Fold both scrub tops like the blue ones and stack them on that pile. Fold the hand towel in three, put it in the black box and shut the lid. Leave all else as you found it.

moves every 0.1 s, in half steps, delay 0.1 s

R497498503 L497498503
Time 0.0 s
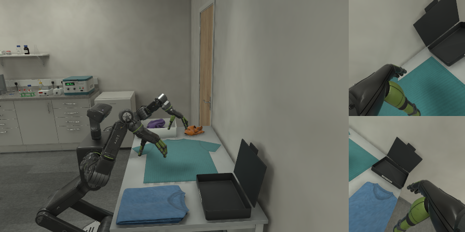C517 R470625513500600500600500503096t515488623i521606624m504606625r487607622l472604602e411639492 L503637631500600500400500497096t515512623i521394624m504394625r487393622l472396602e441626687

B497502500
B489509500
B477518500
R489490509 B467525501
B459531501
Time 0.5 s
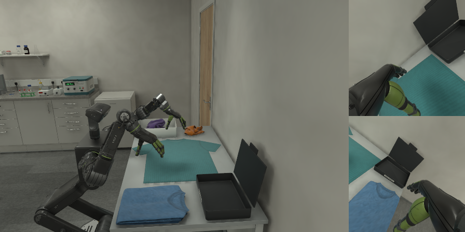C517 R465626517499600501600501503096t515488623i521606624m504606625r487607622l472604602e406639496 L497637636499600501400499497096t515512623i521394624m504394625r487393622l472396602e436626691

B454536501
B451538500
B452537500
B456534501
B462529501
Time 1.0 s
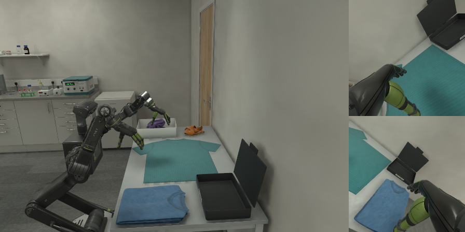C517 R438625537500600500600500503096t515488623i521606624m504606625r487607622l472604602e382639514 L470636655500600500400500496096t515512623i521394624m504394625r487393622l472396602e411626709

B471522500
B481514500
hold
hold
L507502496
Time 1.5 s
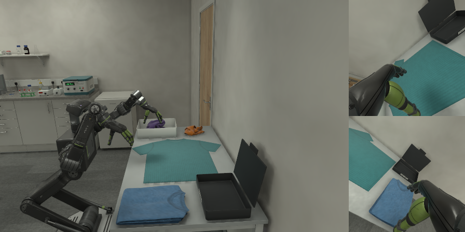C517 R426624545500600500600500503096t515488623i521606624m504606625r487607622l472604602e368640524 L458636664500600500400500496096t515512623i521394624m504394625r487393622l472396602e397626718

hold
hold
hold
R496498504 L496498502
R500500500
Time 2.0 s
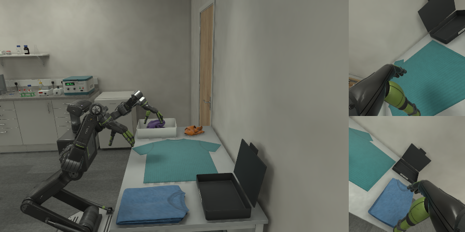C517 R427625545500600500600500503096t515488623i521606624m504606625r487607622l472604602e369639524 L459636663500600500400500496096t515512623i521394624m504394625r487393622l472396602e398626718

Re496498493 L500502500e504496504
Re491494489 Le505490510
Re487492488 Le505486513
R496500502e487492488 Le505488513
Re485490486 Le505484513
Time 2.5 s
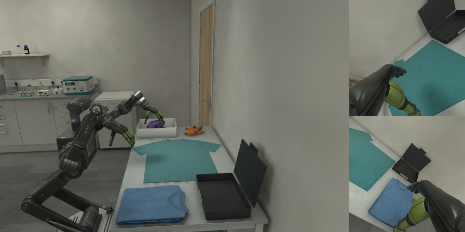C517 R428625544500600500600500503096t515488623i521606624m504606625r487607622l472604602e367638522 L459637663500600500400500496096t515512623i521394624m504394625r487393622l472396602e398624720

Re483488486 Le506482514
Re481484485 Le506482514
Re480484486 Le506482514
Re480482486 Le506482511
R497498503e478482488 Le506480511
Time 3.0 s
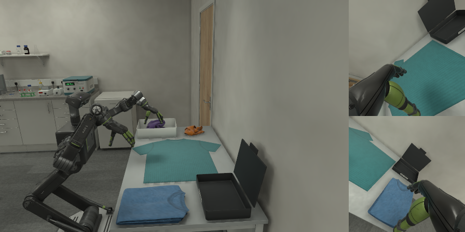C517 R428625544500600500600500503096t515488623i521606624m504606625r487607622l472604602e362635518 L459637663500600500400500496096t515512623i521394624m504394625r487393622l472396602e400619724

Re478480488 Le505478513
Re477478489 Le505480510
Re479480491 Le504482507
R497496503e484482493 L497498503e503484506
Re486484495 Le503486506
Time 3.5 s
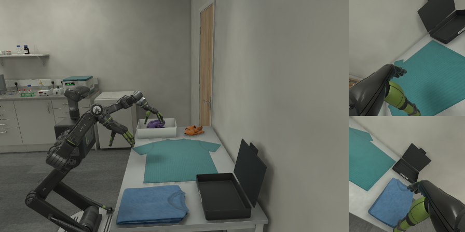C517 R427625544500600500600500503096t515488623i521606624m504606625r487607622l472604602e357629515 L460637663500600500400500496096t515512623i521394624m504394625r487393622l472396602e401614727

Re490488496 Le503490503
L499496501
Re496494499 Le501496499
hold
hold
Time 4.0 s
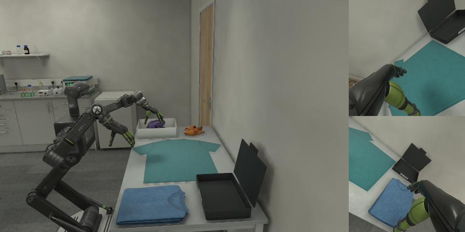C517 R428625544500600500600500503096t515488623i521606624m504606625r487607622l472604602e354626514 L460637663500600500400500496096t515512623i521394624m504394625r487393622l472396602e401612728

hold
R503504514t500510501i500490501m500489500r500489500l500492504 L489498520t500490501i500510501m500511500r500511500l500508504
R509516528t500511501i500488501m500488500r500488500l500491505 L480500539t500489501i500512501m500512500r500512500l500509505
R517530546t500512501i500486501m500488500r500489500 L471504560t500487501i500514501m500512500r500512500
R521540559t500512500i500489500m500488500r500489500l501493503 L461508573t500488500i500511500m500512500r500512500l501507503
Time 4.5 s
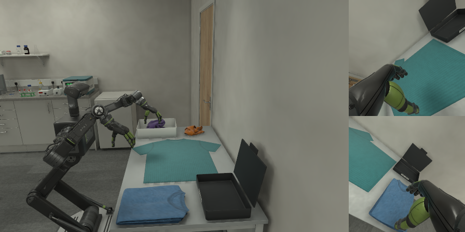C517 R429627547500600500600500503086t515496624i521597626m504598625r488598622l472598605e355626515 L458637666500600500400500496087t515504624i521403626m504402625r488402622l472402605e400612732

R524544562t500512500i500489500m500488500r500488500l501491503 L457510580t500488500i500511500m500512500r500512500l501509503
R526542557t500505500i500499500m500499500r500493500l501493502 L455512579t500495500i500501500m500501500r500506500l501507502
R526542557t501518499i500491500m500496500r500495500l500493501 L458512576t501482499i500509500m500504500r500505500l500507501
R527544559t500504500i500498500m500498500 L458512576t500495500i500503500
R529544560t501518498i500489499m500492499 L458512576t501481498i500512499m500508499
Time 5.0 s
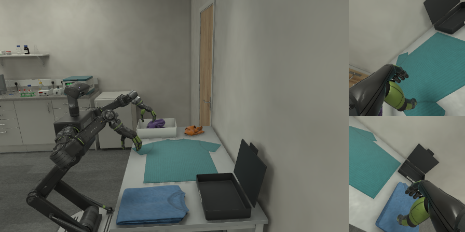C517 R437641564500600500600500503055t515514624i521583626m504587625r488585622l473586609e361627517 L446641689500600500400500496055t516485624i521417626m504413625r488416622l473414609e389617751

R527546562t499495500i500501500m500497500r500499500 L458512576500502500500t500501500i500501500m500502500
R524546562 L460510577t499507500i500498500m500501500
R524544562 L460510580
R526544560e543500524 L460510580i500497500
R527544556500502500500e545504526 L460512577
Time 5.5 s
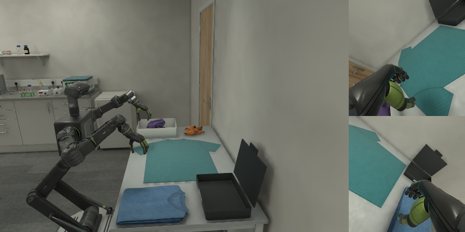C517 R444653580499600500600501503054t515513624i521582626m504582625r488583622l473585609e373629522 L436644709501600500400501497055t515487624i521419626m504418625r488417622l473415609e372623767

R522534543e537504524 L466508562
R515526531e524508515 L476502543
R506514514 L485500522
hold
hold
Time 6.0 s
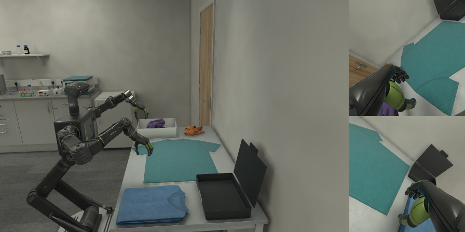C517 R449661589499600500600501502055t514512624i521582626m504582625r488583622l473585609e381630527 L429646722501600500400501497056t515489624i521418626m504418625r488417622l473415609e357626775

hold
hold
hold
R497496500
R496494499 L496496499
hold
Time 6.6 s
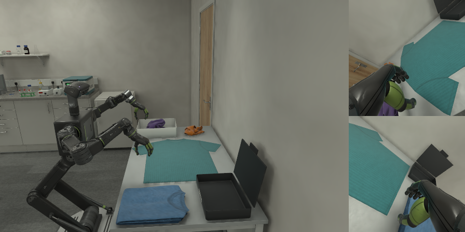C517 R449661589500600500600500502055t514512624i521582626m504582625r488583622l473585609e381630527 L429646722500600500400500497056t515489624i521418626m504418625r488417622l473415609e357626775

hold
R499498499
hold
R500506500t501505500i500496500m500495500r500495500l500495500 L496506496t500494500i500505500m500505500r500505500l500505500
R500518500 L488522489
R501534501i500495500m500495500r500495500 L478544482i500505500m500505500r500505500
R501550501t500503500m500499500r500496500l500497500 L472564477t500496500i500504500m500504500r500504500l500504500
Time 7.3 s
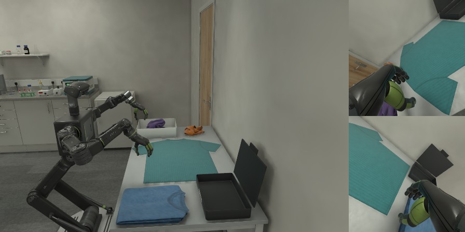C517 R449662588499600500600501502049t515515624i521579626m504579625r488580622l473581609e381631526 L428648721500600500400500497049t515485624i521422626m504421625r488421622l473419609e357627775

R500562503t501514498i500492499m500496499 L470576474t501492499i500505499
R502564504500500497500t500505499i500496499m500498499 L472580477t500498500i500502500m500502500
R502564504t501514497i500491498m500494499 L475584479t501490499i500506499m500503499r500501500
R499564504t499493501i500503500m500501500 L478588482t500502500i500499500m500501500
R497566503m500501501e497516497 L480588486
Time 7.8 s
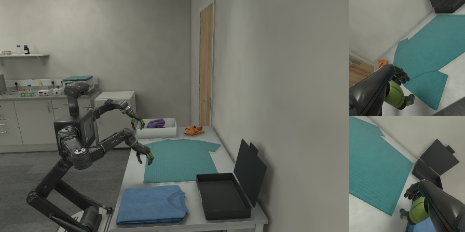C517 R450678589500600500600500502033t516525623i521572625m504574624r488576622l472578609e380637526 L422669715500600500400500497038t515478624i521427625m504426625r488424622l473423609e353632777

R497566500 L481586491e494520500
R497564497 L487588493e497516500
R497562500t500499500 L493584493500500500500e504518498
R499558501 L494580495e507528496
R501542501 L499560499e507520496
